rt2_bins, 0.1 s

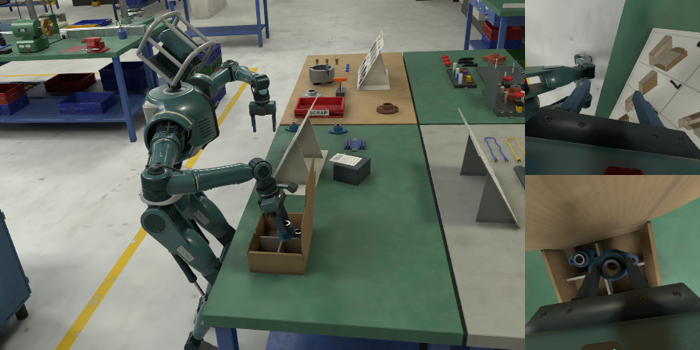R 437 -421 119, 31 -3 -95, -11 -99 0, 45. L 303 280 160, 0 0 -100, 100 -2 0, 75. Base. Camera 579 -1729 986, -13 88 -46, 99 11 -8

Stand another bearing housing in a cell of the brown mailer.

0 129 124 127 128 128 128 174 128 128 128 128 128 128 81 128 128 128
